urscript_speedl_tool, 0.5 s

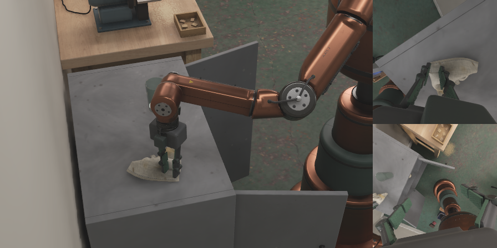R 165 851 1800, 0 100 0, 53 0 85, 138. L -80 1231 1178, 0 100 0, -85 0 53, 27. Camera 2177, -2 67 75, 100 3 0

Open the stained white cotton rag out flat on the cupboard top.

speedl(in_tool([0.000, 0.000, 0.000, 0.00, 0.00, 0.00]), a=5) # right
rq_move(0) # right
speedl(in_tool([0.008, 0.000, 0.029, -0.01, 0.00, -0.37]), a=5) # left
rq_move(204) # left
